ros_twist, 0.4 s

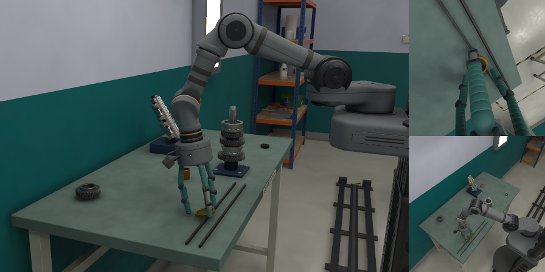R 475 266 25, -20 1 -98, -96 -18 19, 76. Base. Camera 116 1285 516, 32 -91 -25, -94 -34 2

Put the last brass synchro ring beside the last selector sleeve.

twist: {linear: {x: 0.000, y: 0.000, z: 0.000}, angular: {x: 0.00, y: 0.00, z: 0.00}}
gripper: {position: 0.049}
cmd_vel: {linear: {x: 0.000, y: 0.000}, angular: {z: 0.000}}
